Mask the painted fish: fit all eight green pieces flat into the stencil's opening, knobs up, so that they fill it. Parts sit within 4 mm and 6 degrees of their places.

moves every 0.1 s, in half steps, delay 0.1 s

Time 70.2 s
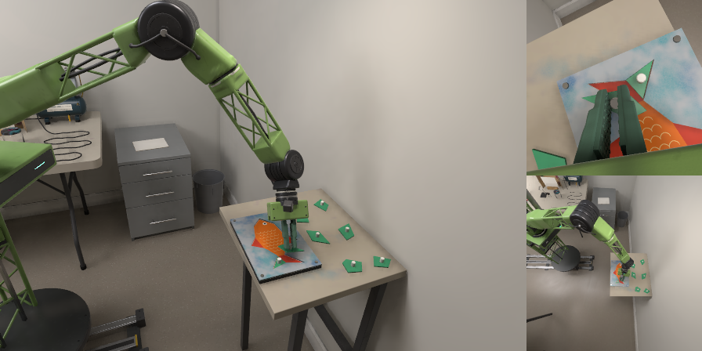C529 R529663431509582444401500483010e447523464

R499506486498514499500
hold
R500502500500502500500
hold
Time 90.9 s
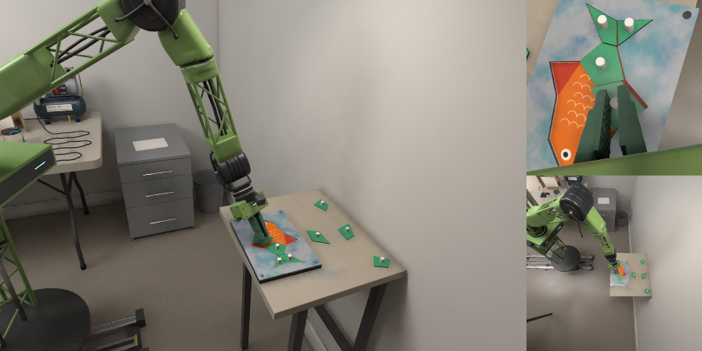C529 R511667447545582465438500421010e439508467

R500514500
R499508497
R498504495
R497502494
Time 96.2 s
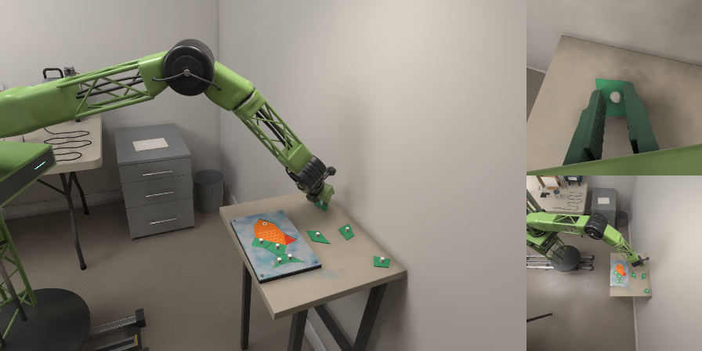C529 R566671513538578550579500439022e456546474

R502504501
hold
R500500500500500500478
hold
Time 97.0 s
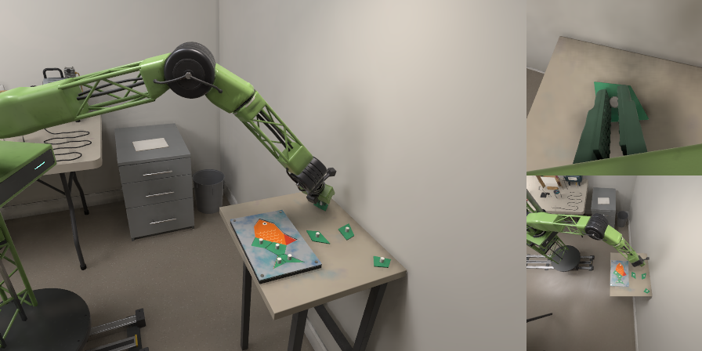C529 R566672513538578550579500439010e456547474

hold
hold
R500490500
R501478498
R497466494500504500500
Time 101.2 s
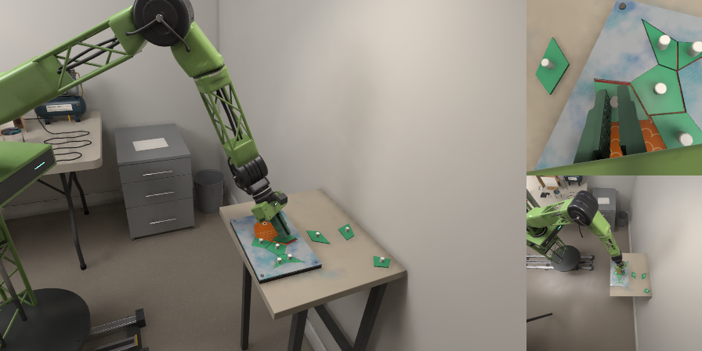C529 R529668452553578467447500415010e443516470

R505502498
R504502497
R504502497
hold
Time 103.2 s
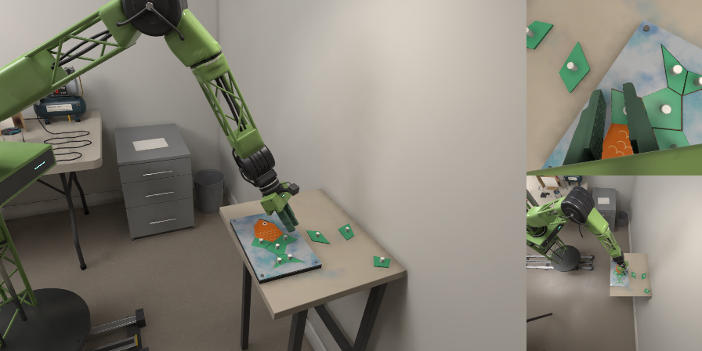C529 R535660454553582479468497405022e440510465

R522500510502466508500
R524500511503466506500
R523500512504466505500
R521500511504466505500
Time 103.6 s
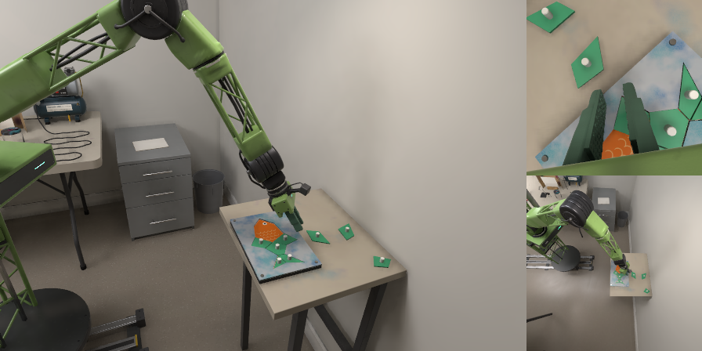C529 R540660457551586494492497400022e441511460

R522500510504466502500
R524500511503466499500
R523498512505466496500
R521500511506466494500
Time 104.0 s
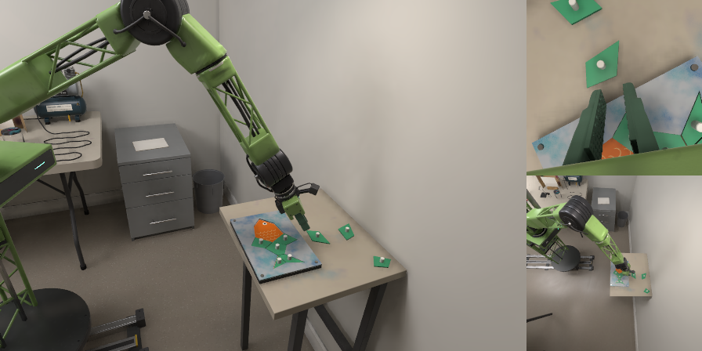C529 R544660459550586508517499402022e442514455

R522502510504466493500
R520504509504470493500
R516504509504474493500
R511504506503480495500
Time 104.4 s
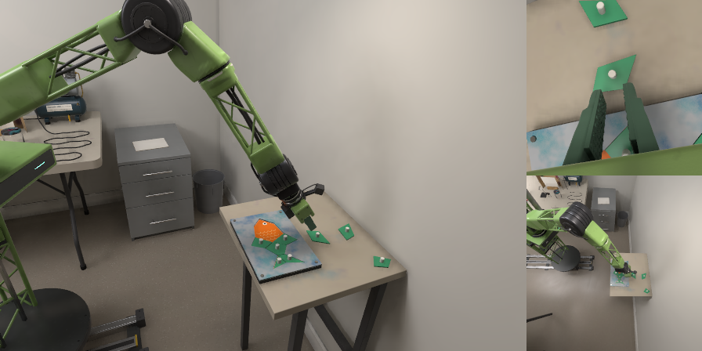C529 R549660461551583522540501408022e444518451

R505504503502488496500
hold
hold
R509512505
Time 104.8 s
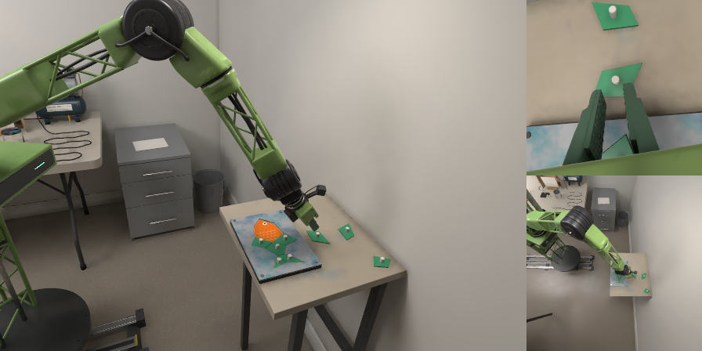C529 R550661462550582527547500412022e445519449

R520528509
R526540511
R526540511
R521534511
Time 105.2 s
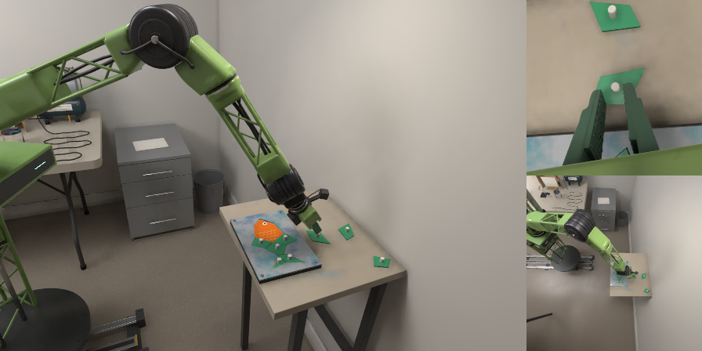C529 R554667463550582527547501412022e449527451

R516526509
R511514506
R505506503
hold
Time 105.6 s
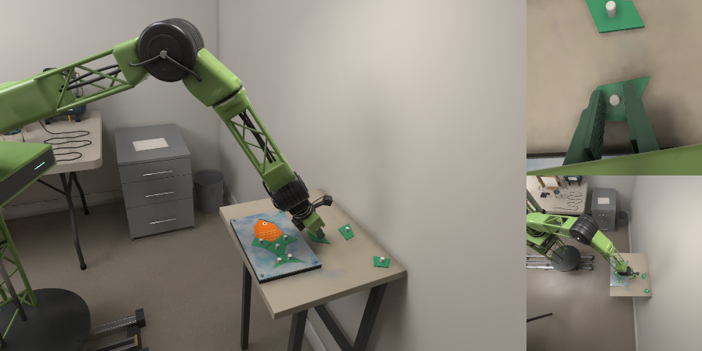C529 R557672465550582527547501412022e451531452

R502502501
hold
R500500500500500500478
hold
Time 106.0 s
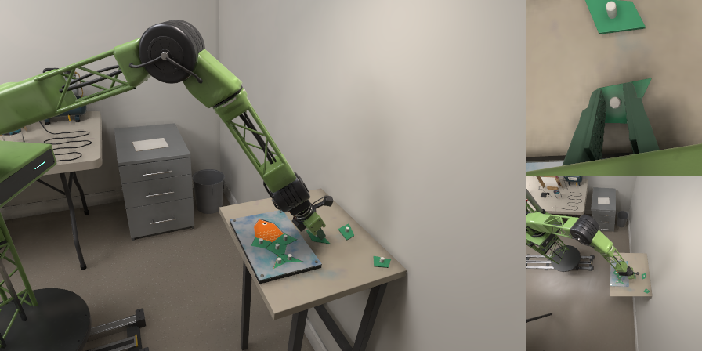C529 R557672465550582527547501412022e451532452

R500500500
hold
hold
hold
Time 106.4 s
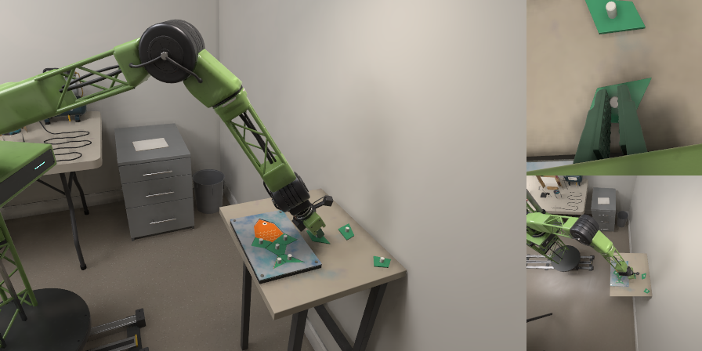C529 R557672465551582527547500412010e451532452

hold
hold
R500490500
R497480501
R487468500501500498500
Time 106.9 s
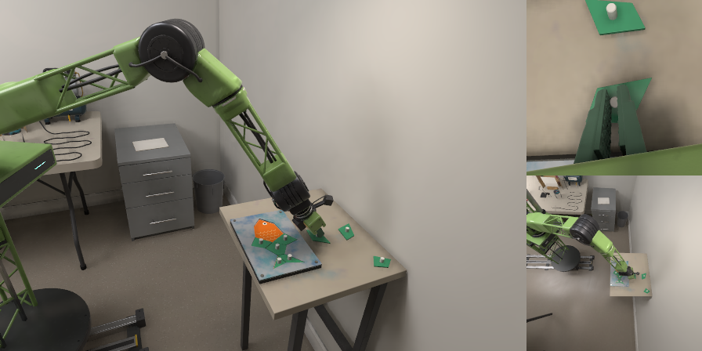C529 R557670465551582527547501412009e450530452

R473464499502502496500
R452464497505506498500
R432472495506506501500
R417480494506508501500
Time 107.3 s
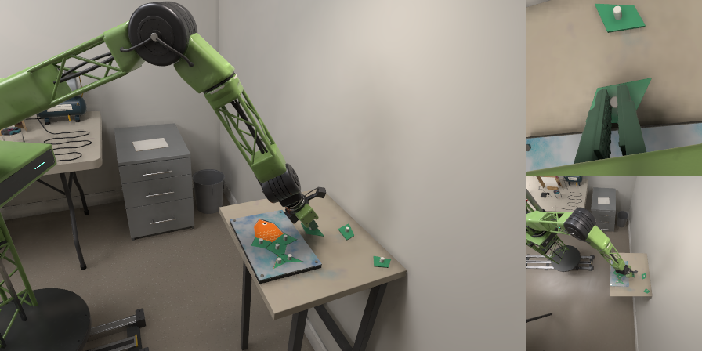C529 R547663465553580528544503410009e445519451

R412488494504510500500
R408498494502512501500
R408506494498512504500
R412510494496510503500
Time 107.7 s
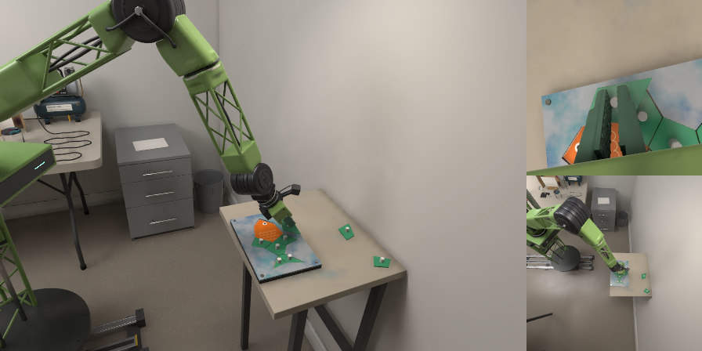C529 R528662463555580525536504407009e439509451

R419510495494510503500
R435508494494508503500
R454504498494506503500
R476504498
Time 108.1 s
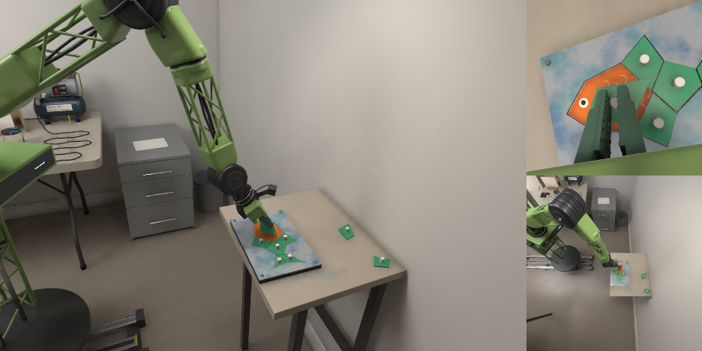C529 R514663462555582518530501405009e436504453

R490504501
hold
R500500500
hold
R500504500
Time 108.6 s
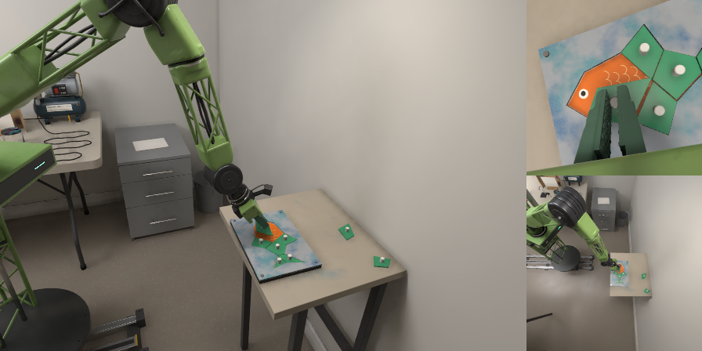C529 R513664462554582517530500405009e436504453

R500512500
R500518500
R500520500
R500516500
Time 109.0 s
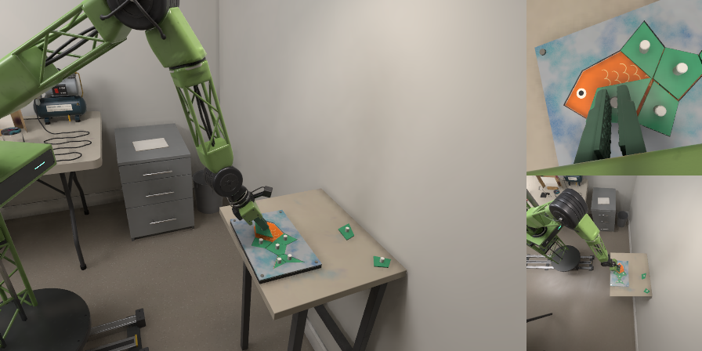C529 R513666462554582517530500405009e438506453

R500512500
R501508498
R500506496500498500500
R498504495
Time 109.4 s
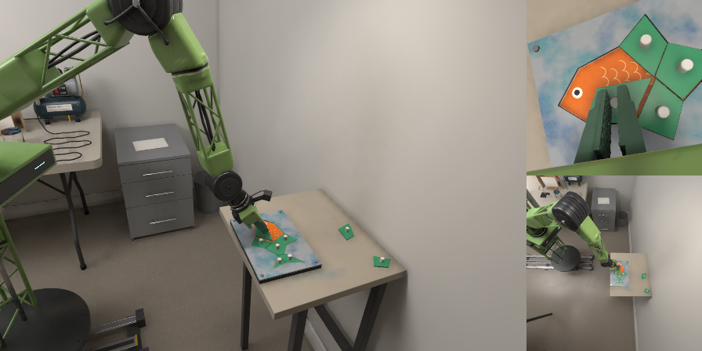C529 R513669462554582517530500405009e439508453

R497502496500498500500
R498502499500498500500
hold
hold
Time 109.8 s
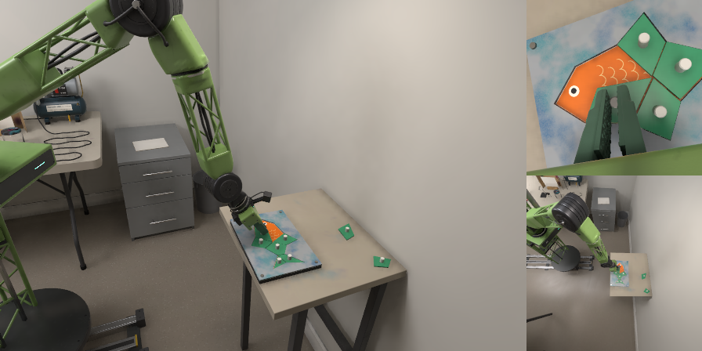C529 R512669461554582518532500405009e439508452

R500500500500500500515
R500500500500500500512
hold
hold
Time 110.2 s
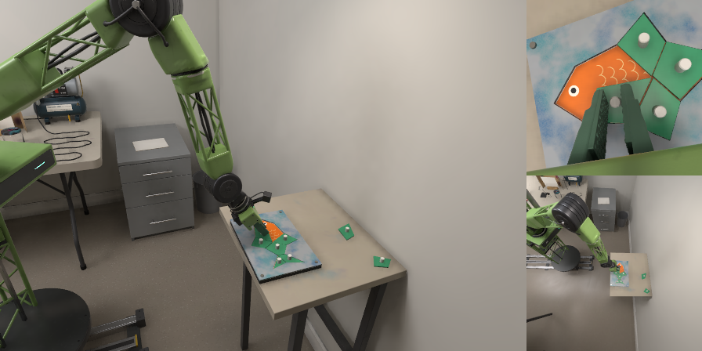C529 R512669461554582518532500405022e439508452

R500498500
R500484500
R503470499502500496500
R517462502504496493500
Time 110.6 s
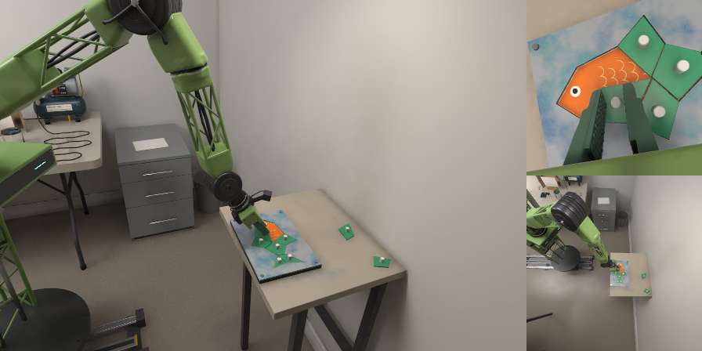C529 R513666461555581519532500405022e437506452

R535464503506490489500
R556470505512484486500
R570478506515478485500
R579488509517474486500
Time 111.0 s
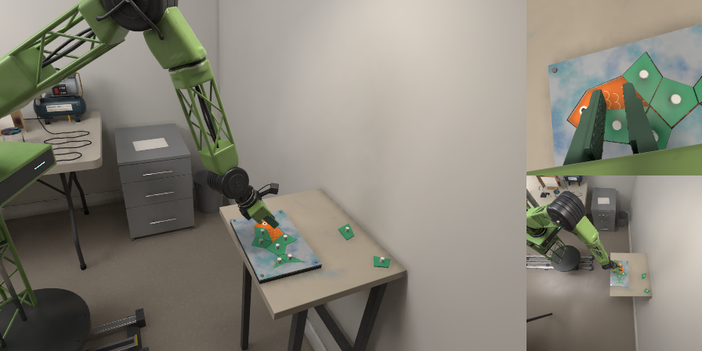C529 R523660462559574530542504409022e438507447

R582490512517472486500
R581496510516470491500
R582498508514466491500
R581498510510464494500
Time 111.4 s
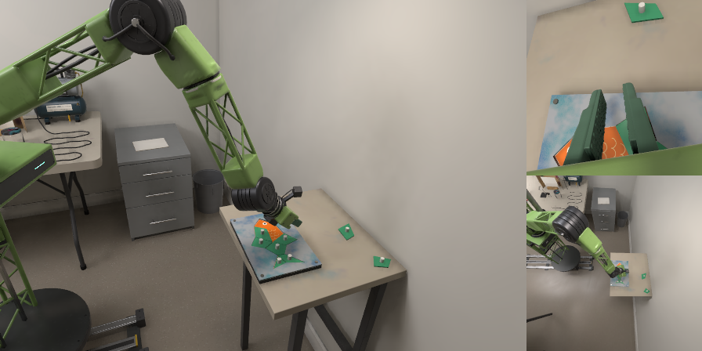C529 R541658465555566551561509422022e444519440

R579500509507464495500
R579500509502464496500
R579502509496466498500
R579504509488466501500
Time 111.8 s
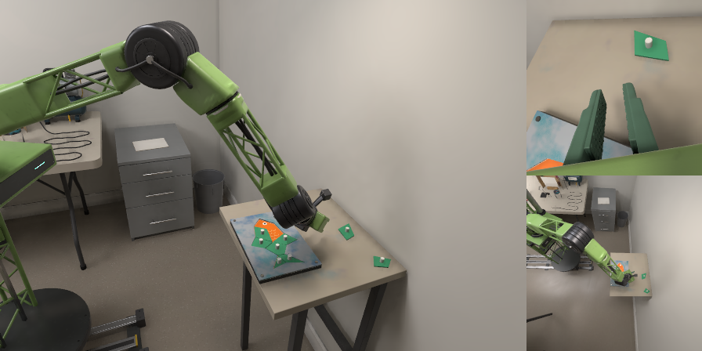C529 R558658466541564565580509441022e451536437

R578508508484468500500
R574512506479472500500
R563514505479478500500
R548510503482484499500
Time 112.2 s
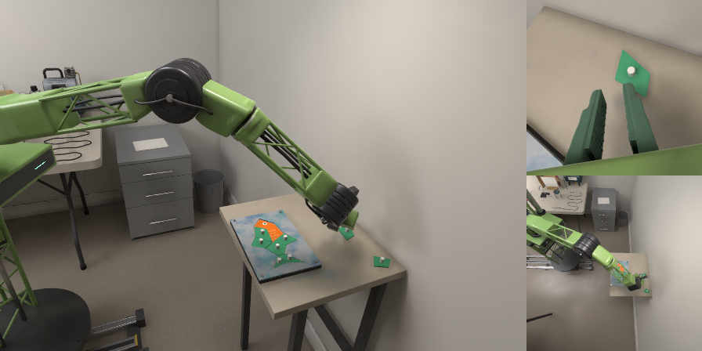C529 R573660468526574562591503458022e458555440

R531508501487492500500
R515502501
R505500503498500499500
hold
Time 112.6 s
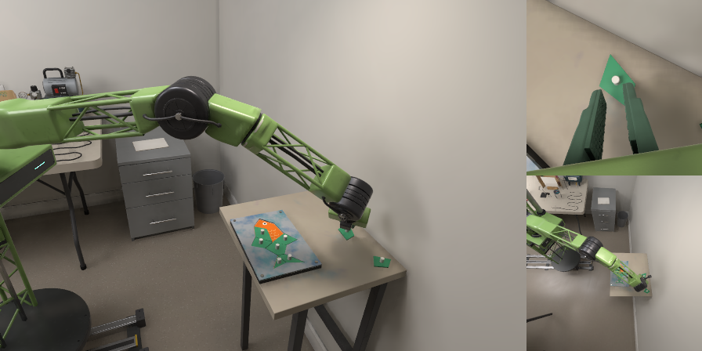C529 R578661468524578558592501462022e459561442

hold
R504512509
R508528518
R513540527
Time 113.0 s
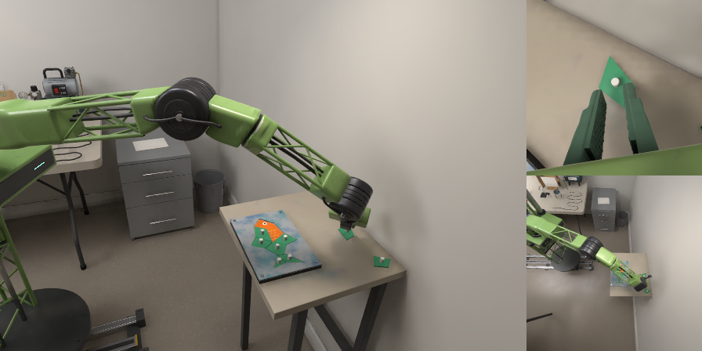C529 R579664470524578558592500462022e460564443

R512540529
R510532524
R507524517
R505514512
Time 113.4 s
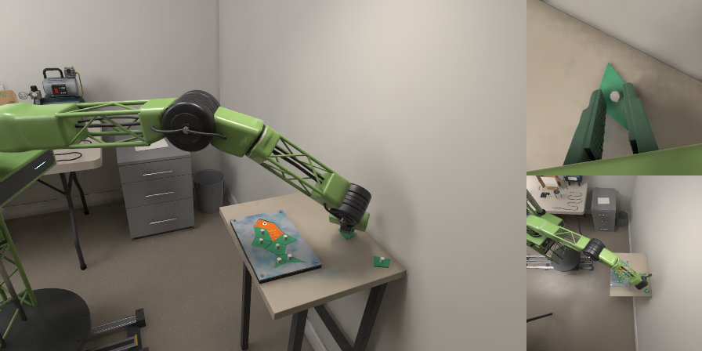C529 R581671475524578558592500462022e462572446

R502506508
R501502503
R500502500500500500478
hold
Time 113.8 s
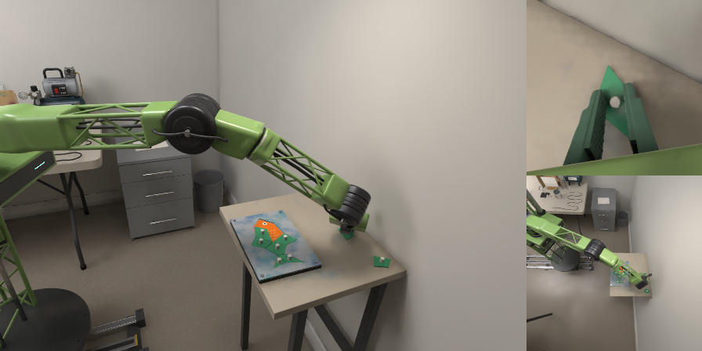C529 R581672476524578558592500462021e462573447

hold
hold
hold
hold
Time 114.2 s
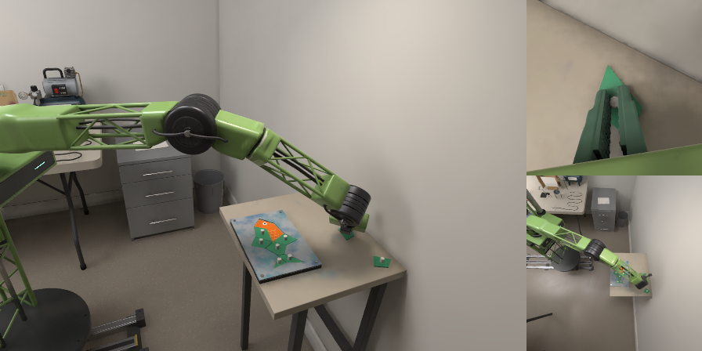C529 R581672476524578558592500462010e462573447

hold
hold
R500488500
R500476500
R496464498500504500500
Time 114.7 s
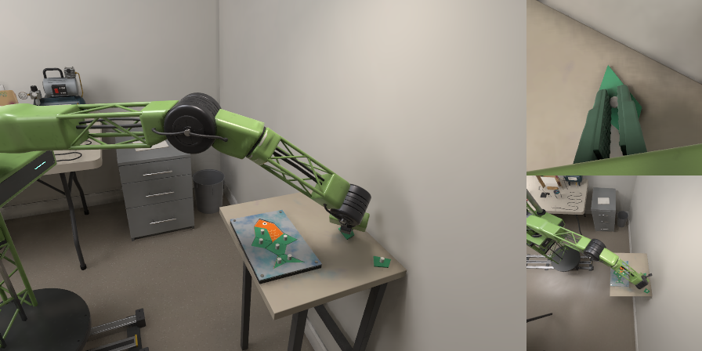C529 R581669476524578558592500462010e462571447

R494462499502510501500
R490462497505518503500
R486468497506524506500
R480476494507530508500
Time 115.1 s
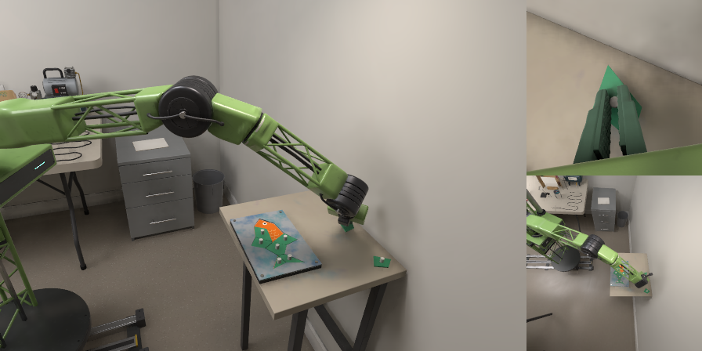C529 R579662475529576558587504451010e459558447

R479482493507536508500
R479492493507538508500
R476498494506538510500
R476502494506536510500
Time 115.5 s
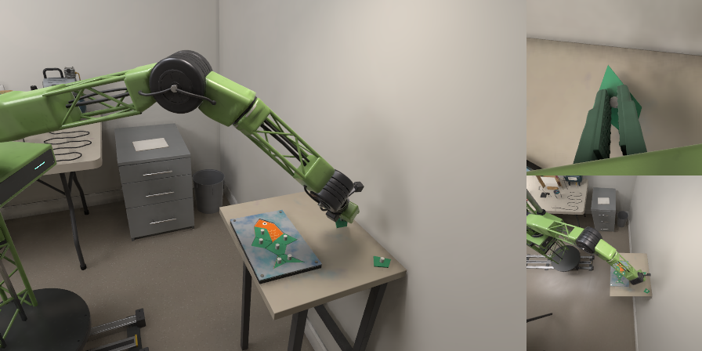C529 R575660474539575553573511432010e456547447

R478500490504536509500
R476500489502538508500
R475500491502538508500
R475502491502538508500
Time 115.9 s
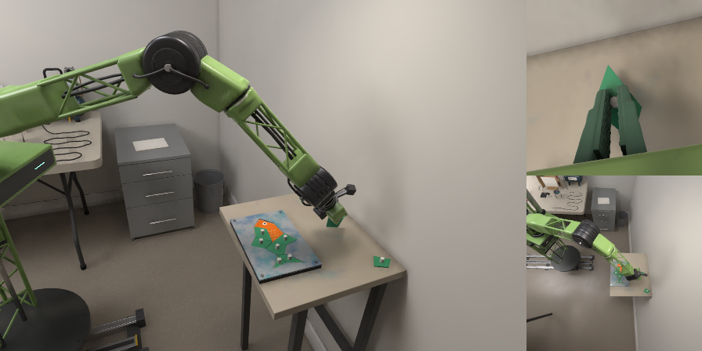C529 R569660472548577542547518414010e452535450

R477502492501536507500
R474500493501536507500
R474500493499538506500
R475502491498538508500
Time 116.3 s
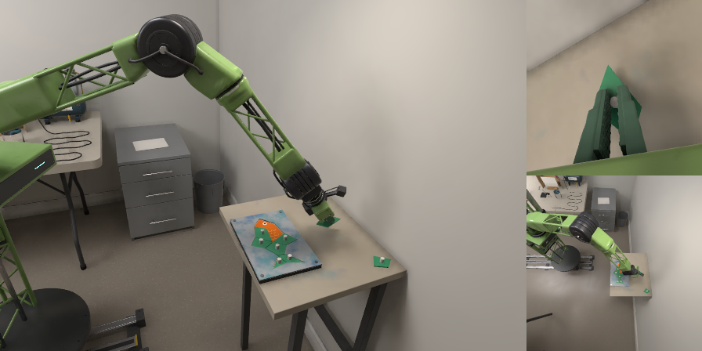C529 R564660470554579529521521404010e449527455

R473502490498536508500
R473502490499536506500
R473500490497536505500
R472502492497536505500
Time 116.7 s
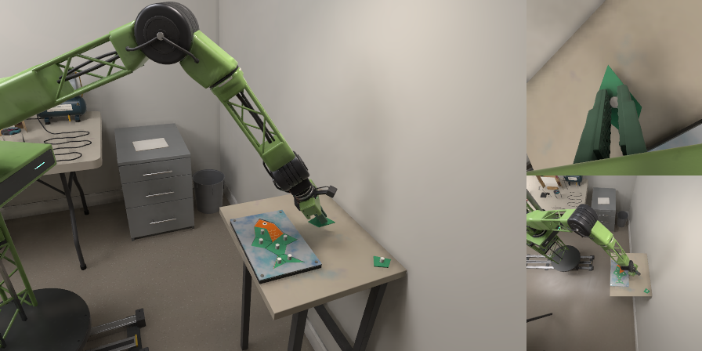C529 R558660468556582513493520402010e446522460

R472502489497536505500
R469502490495536504500
R470500493495536504500
R470502493495536504500
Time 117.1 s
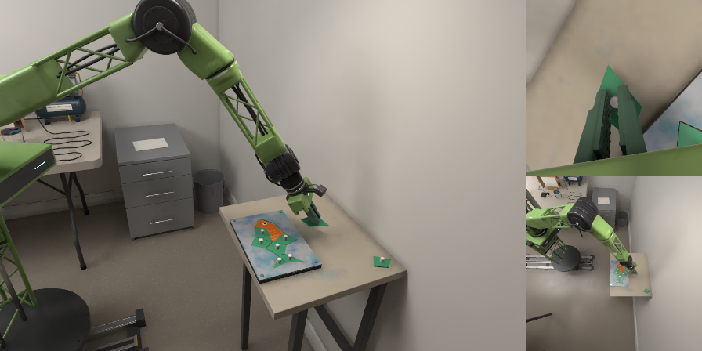C529 R553660466555583497467518407010e444518466

R469502490495536504500
R468502492495536504500
R468502492494536503500
R471500491494536503500
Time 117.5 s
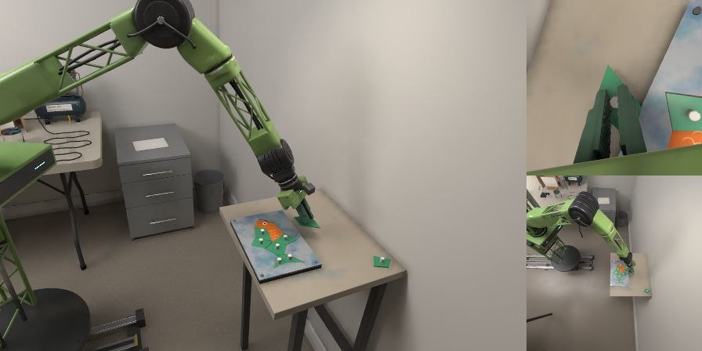C529 R547660465551584482446515417010e443516470

R470500493495536502500
R470500493495536502500
R470500493494536503500
R470500493494536503500
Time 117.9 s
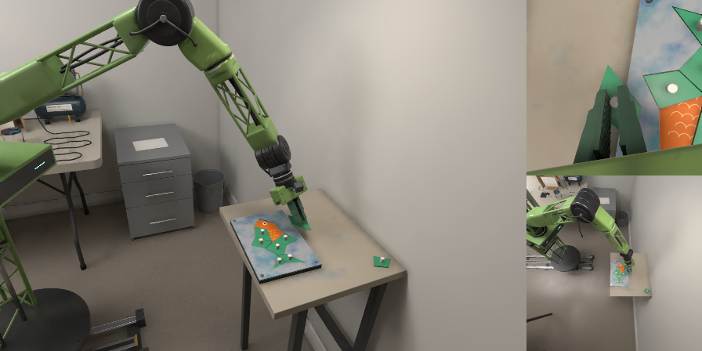C529 R539660462541584464424510436010e443516477

R470500493495536502500
R470500493495538502500
R468500492494538503500
R469500495494536503500
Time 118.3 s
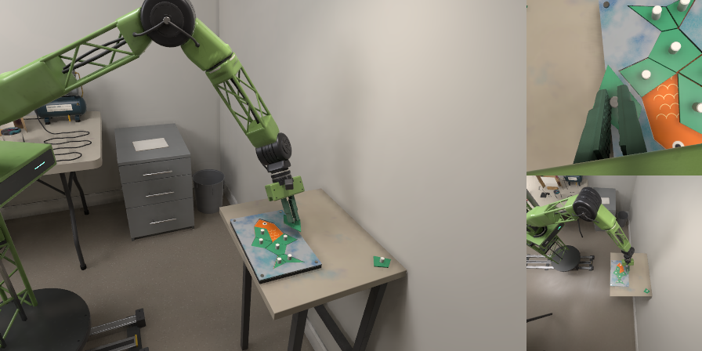C529 R533660461528583451409507459010e443518481

R469500495494536503500
R469502495494536503500
R467502494494536503500
R466504495494538503500
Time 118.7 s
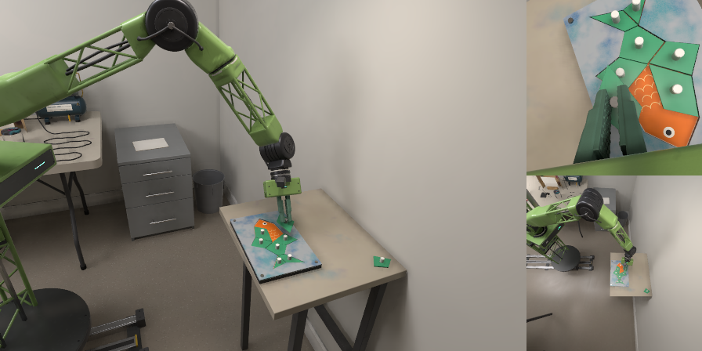C529 R526661460512581442401504484010e444521484

R468508496494538503500
R472512497494534503500
R475512496495528504500
R480508499495520504500
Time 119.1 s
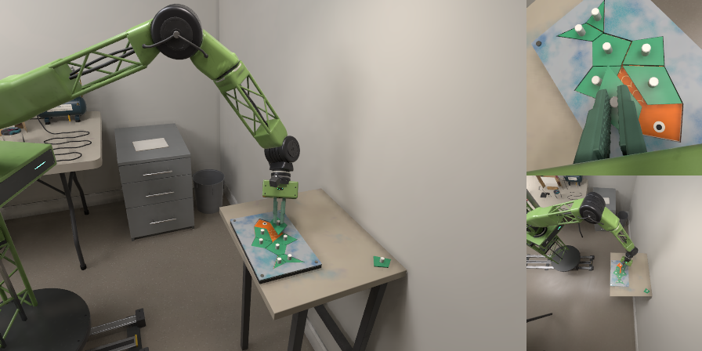C529 R519662459495579438400501509010e447526485

R488506498498514504500
hold
R498502499500502500500
hold
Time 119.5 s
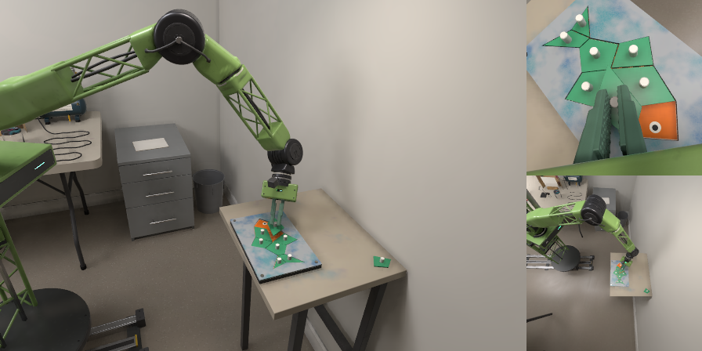C529 R518663459490578438401500516010e447528485

hold
R500506500
R500514500500502500500
R500520500
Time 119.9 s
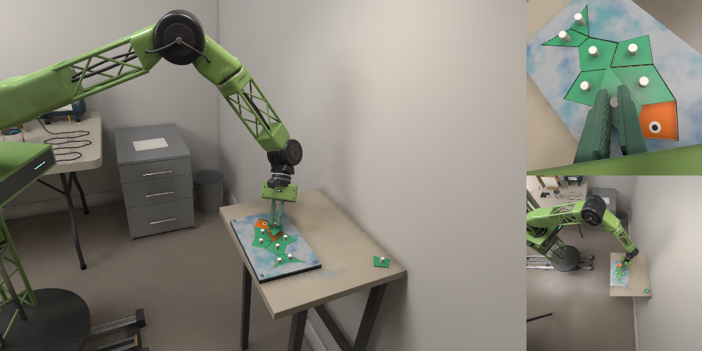C529 R518665459490578438401500516010e448529486

R501520498
R502514501
R502512501
hold
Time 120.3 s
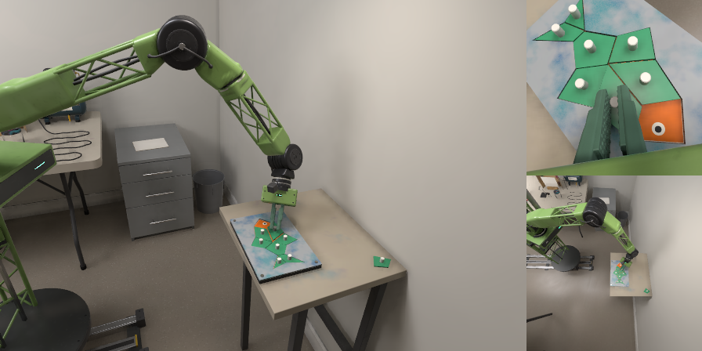C529 R518668459490578438401500517010e449532486

R501506498
hold
R500502500
hold
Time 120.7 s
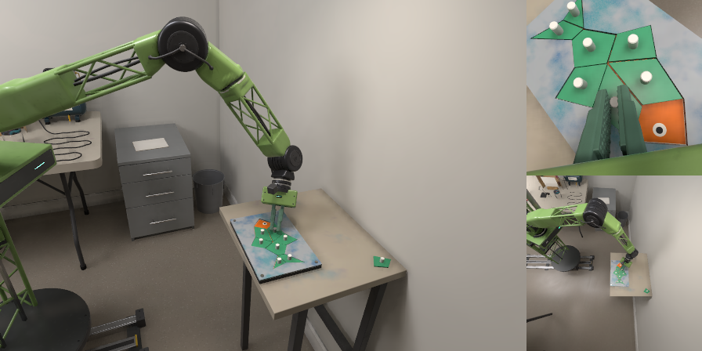C529 R518669459490578438401500517010e449533486

hold
R500502500500500500515
R500502500500500500512
R500500500
hold
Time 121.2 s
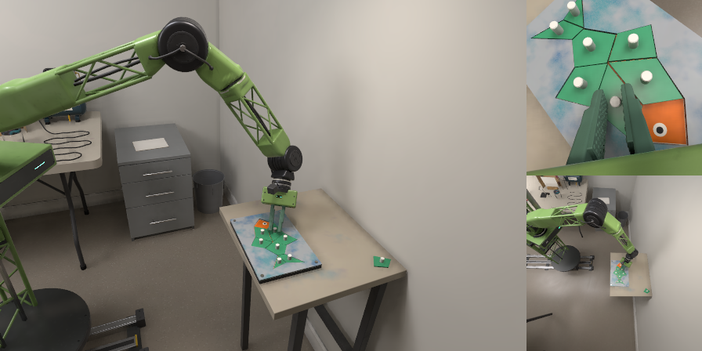C529 R518669459490578438401500517022e449533486

R500492500
R500478500501500498500
R508466498502498496500
R522464493504492497500
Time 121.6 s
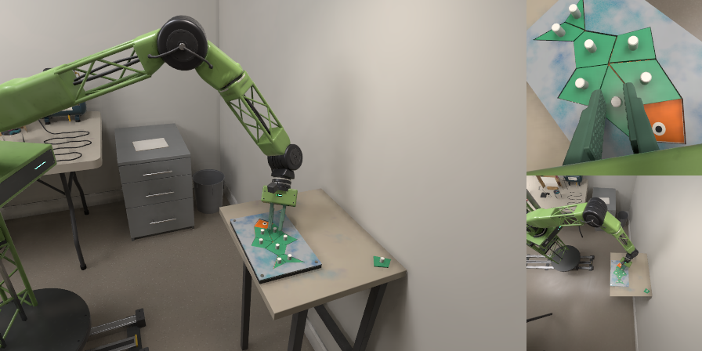C529 R518666459491578438401501516022e448529485

R538470489507484499500
R553478485511478501500
R567486481511474501500
R574494481509470500500
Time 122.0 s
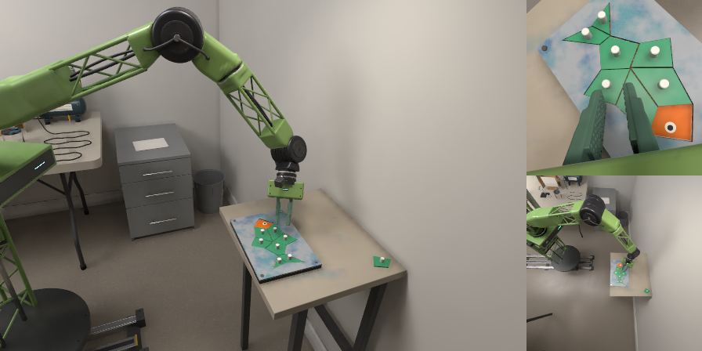C529 R527660456498581442400500504022e448527481

R576498482509468500500
R576500482507466499500
R574502481505466498500
R575500483505466498500
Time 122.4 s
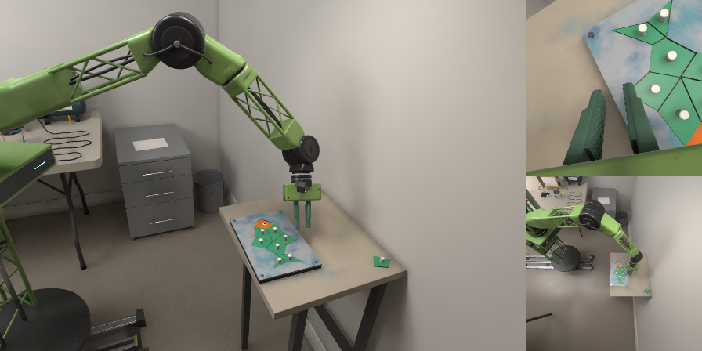C529 R543660452511585448402500480022e450531475

R577500483504466497500
R577500480502466496500
R576502482500464496500
R575498483498464495500
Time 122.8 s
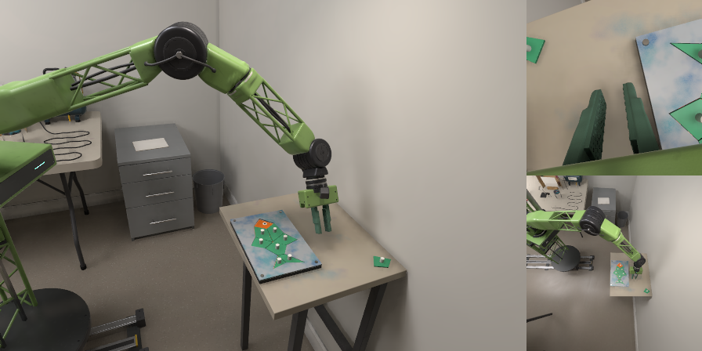C529 R557660449522586453408501460022e452535471

R575500483498464495500
R576500482496464495500
R576500482494464494500
R577502484493466492500
